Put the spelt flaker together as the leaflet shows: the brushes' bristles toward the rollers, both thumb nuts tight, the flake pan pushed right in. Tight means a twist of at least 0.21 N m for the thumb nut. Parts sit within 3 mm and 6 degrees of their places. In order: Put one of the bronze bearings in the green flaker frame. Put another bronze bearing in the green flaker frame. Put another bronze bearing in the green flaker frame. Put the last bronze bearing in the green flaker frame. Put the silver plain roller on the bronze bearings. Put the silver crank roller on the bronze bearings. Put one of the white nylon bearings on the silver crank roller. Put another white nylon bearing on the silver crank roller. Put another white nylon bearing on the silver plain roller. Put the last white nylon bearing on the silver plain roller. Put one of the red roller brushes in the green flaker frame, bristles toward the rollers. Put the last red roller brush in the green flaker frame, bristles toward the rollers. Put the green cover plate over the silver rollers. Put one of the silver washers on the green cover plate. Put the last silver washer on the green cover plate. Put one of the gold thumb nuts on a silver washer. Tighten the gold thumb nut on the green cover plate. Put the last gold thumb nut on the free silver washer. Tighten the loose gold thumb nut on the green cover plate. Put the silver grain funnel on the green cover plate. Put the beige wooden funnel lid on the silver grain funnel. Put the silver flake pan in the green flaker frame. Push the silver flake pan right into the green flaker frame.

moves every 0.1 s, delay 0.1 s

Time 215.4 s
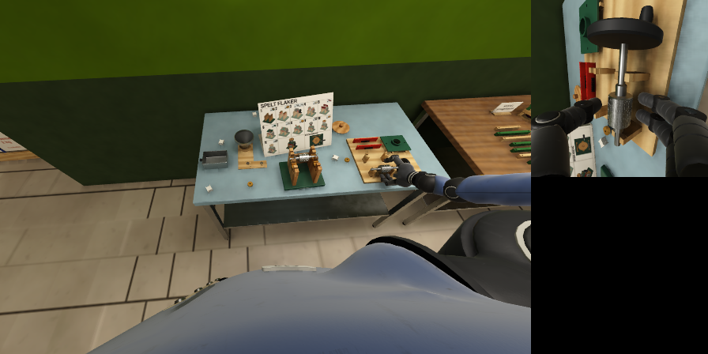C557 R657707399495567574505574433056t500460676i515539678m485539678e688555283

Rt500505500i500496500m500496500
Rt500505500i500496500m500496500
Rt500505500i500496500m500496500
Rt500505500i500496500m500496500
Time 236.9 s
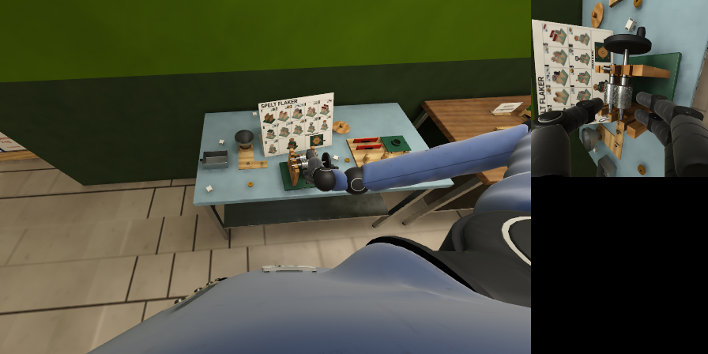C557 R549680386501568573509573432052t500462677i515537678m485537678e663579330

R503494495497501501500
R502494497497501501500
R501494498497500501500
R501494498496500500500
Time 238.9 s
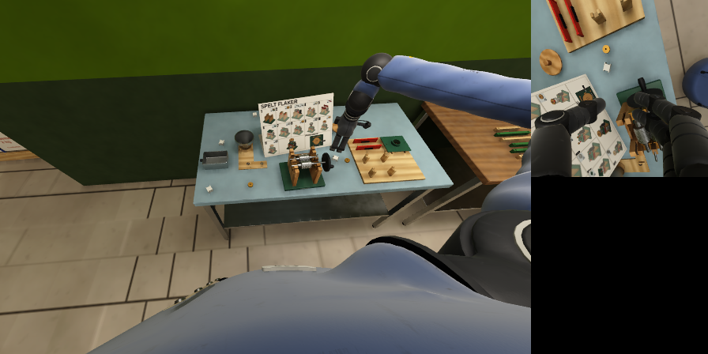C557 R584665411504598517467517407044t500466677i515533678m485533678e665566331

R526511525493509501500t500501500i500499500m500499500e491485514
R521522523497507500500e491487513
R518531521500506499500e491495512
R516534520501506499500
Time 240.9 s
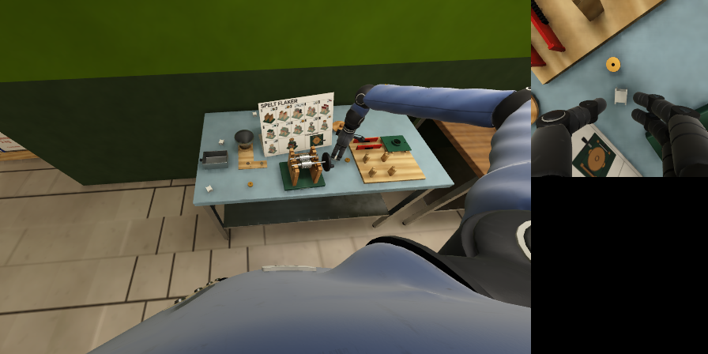C557 R601707428505600507450509414042t500467676i515531678m485532678e654573343

hold
R499498499
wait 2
R499500499m500499500
R499503499
R500507499t500504499i500497499m500496499
R500509500t500502500i500498500m500498500
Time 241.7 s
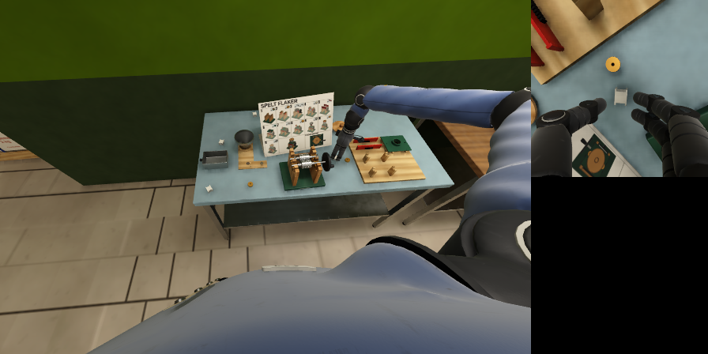C557 R601709429504600507450509414041t500467676i515531678m485531678e653573343

R499511499t500507498i500495499m500495498
R498511499t500500501i500499500m500500501
R499510499i500500501
R499509499t500497501m500502501
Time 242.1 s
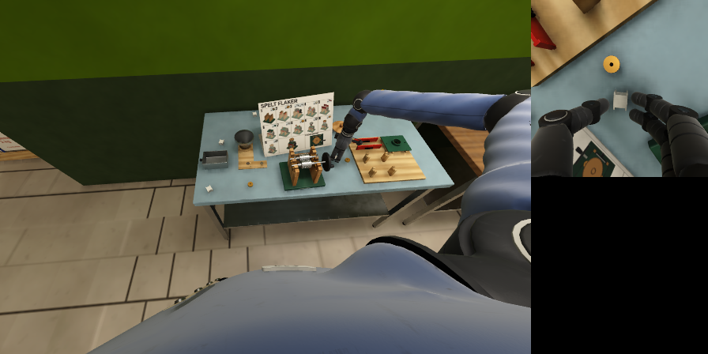C557 R601714429504600507450509414034t500471676i515528677m485528678e652576344

R499507498
R499505498
R500503499
R500502499
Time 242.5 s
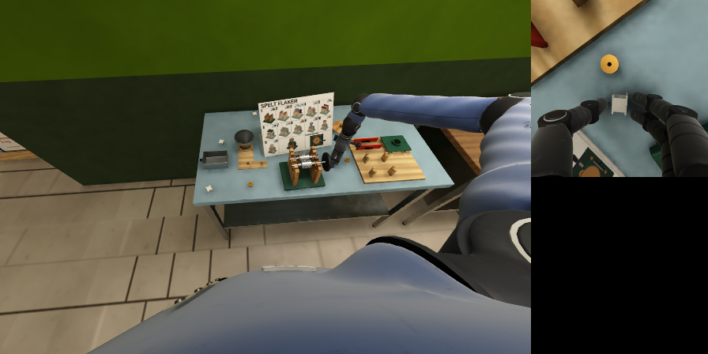C557 R601718429504600507450509414038t500469677i515529678m485529678e651578344

hold
hold
R499498499
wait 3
R499499499
hold
hold
Rt500504500i500495500m500495500
R500499499t500505500i500494500
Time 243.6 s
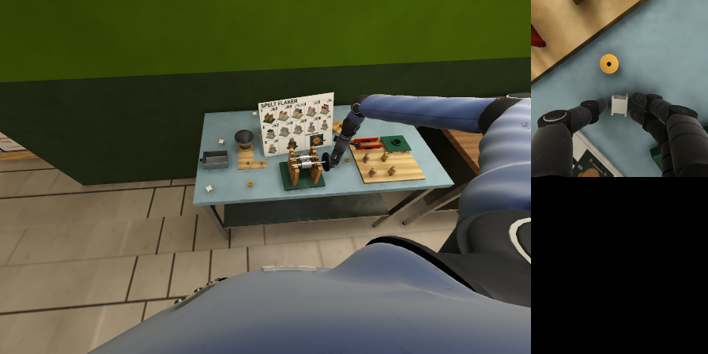C557 R601719429504600507450509414037t500469677i515529678m485529678e650578344

Rt500505500m500495500
Rt500505500i500494500m500495500
Rt500505500i500495500m500495500
Rt500505500i500494500m500495500
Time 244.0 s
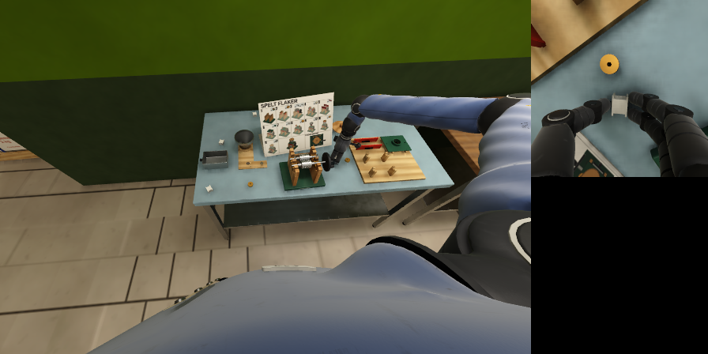C557 R601719429504600507450509414026t500475677i515523678m485524678e651578344

Rt500501500i500499500m500499500
Rt500503499i500497499m500497499
Rt500506497i500495498m500495498
Rt500507497
Rt500508497i500494498m500494498
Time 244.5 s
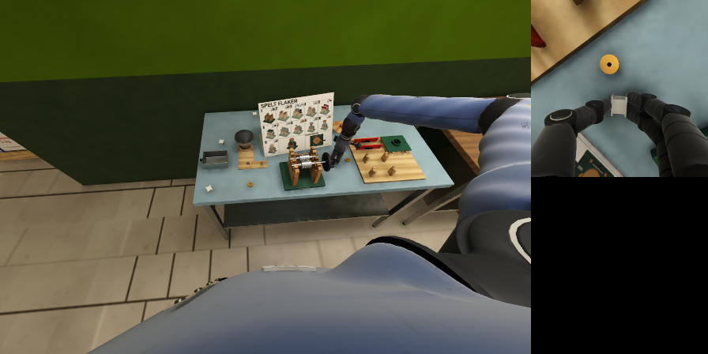C557 R601719429504600507450509414022t500477676i515521678m485521678e651578344

Rt500507498
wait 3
R499497499
R499496499
R499495499
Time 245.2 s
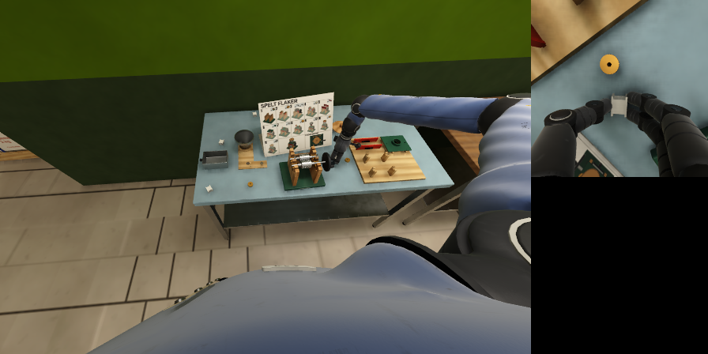C557 R601719429504600507450509414021t500477676i515520678m485521678e651578344

hold
R499496498
hold
hold
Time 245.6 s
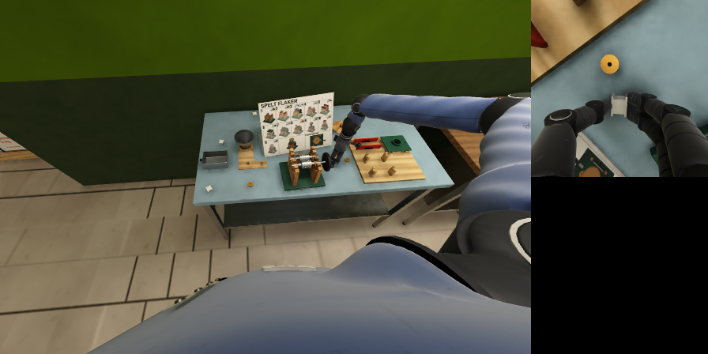C557 R601718429505600507450509414021t500477676i515520678m485521678e651578344

hold
R499495499
R499491499
R499486499
R499483499
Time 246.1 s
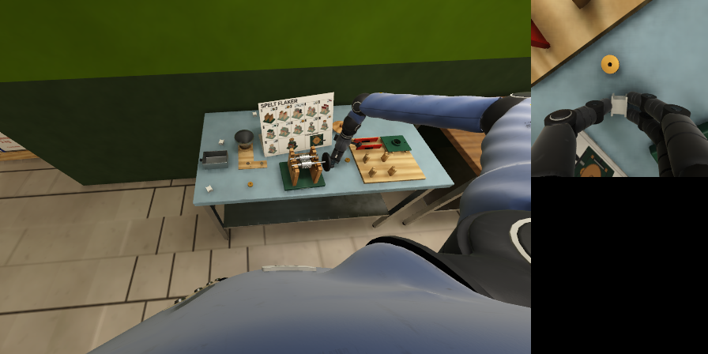C557 R601716428505600507450509414021t500477676i515520678m485521678e651577344

R499479499
R499476499
R499471499
R500468499
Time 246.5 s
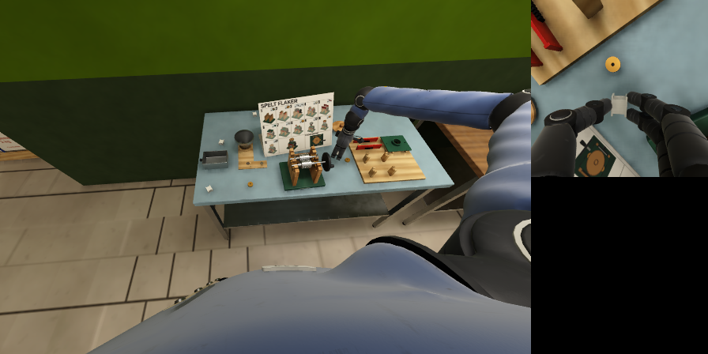C557 R601708429504600508450509414021t500477676i515520678m485521678e654574342

R499464499
R498461498500501500500
R495460496500505500500
R492462493499509500500e501486501
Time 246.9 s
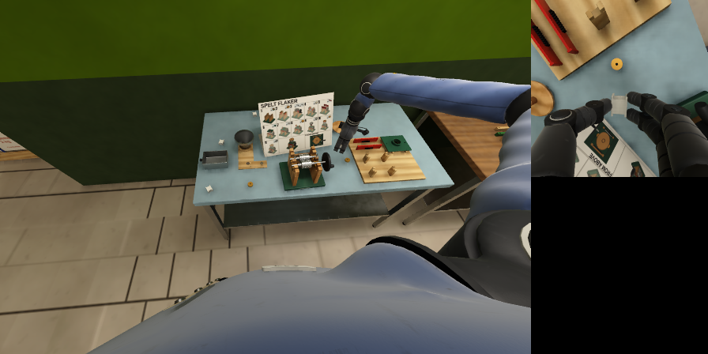C557 R601693428504600508449509414021t500477676i515520678m485521678e657568340

R487462492499512500500
R485464491499515500500e497484506
R485465490499516499500e496478509
R484465490499516499500e495471510
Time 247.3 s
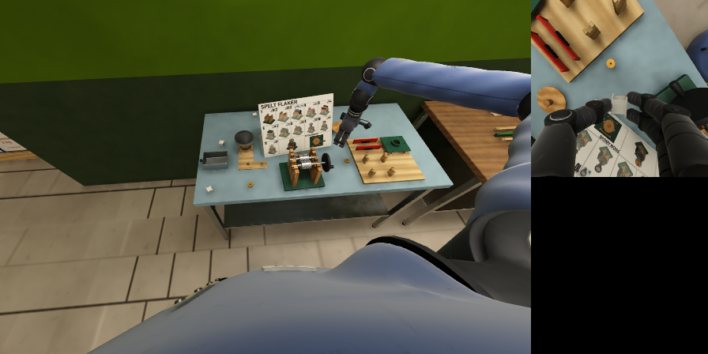C557 R596679426505600507435509424021t500477676i515520678m485521678e658563340

R482469488499516500500e494472509
R481475485499516500500e493473509
R477485481499516500500e491476511
R473493477499516501500
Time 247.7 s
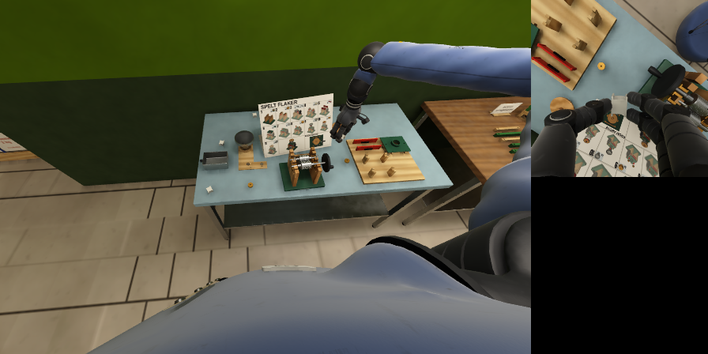C557 R590667421507600506419509442021t500477676i515520678m485521678e657551343

R473496476499516501500e488478511
R473499475499516501500e487479512
R472497475499515501500e489490510
R475499475498514500500e492502508
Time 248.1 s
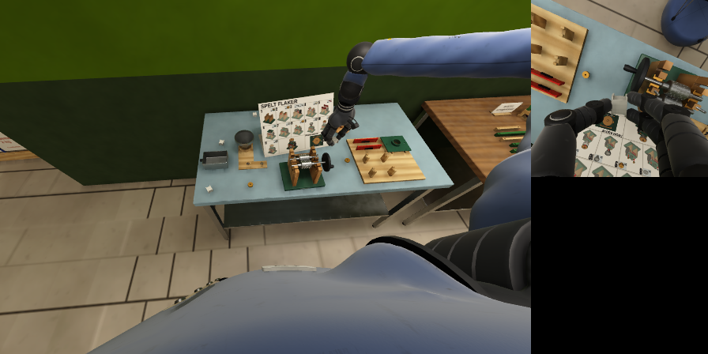C557 R578664411507600504407508463021t500477676i515520678m485521678e652540348

R476498478499513501500e491502508
R478501480499512501500e491498508
R481502484499510501500e491492508
R485506487499508500500e491497508
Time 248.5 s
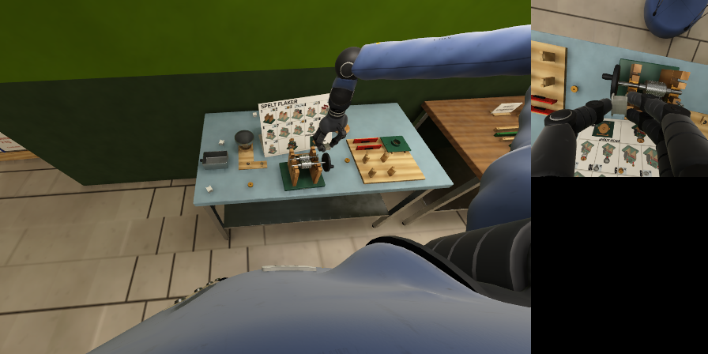C557 R568665402507600501402507482021t500477676i515520678m485521678e649540351

R489509491500506500500e495504505
R493513494e497510503
R496517495500501501500e496510503
R497516497e496509503
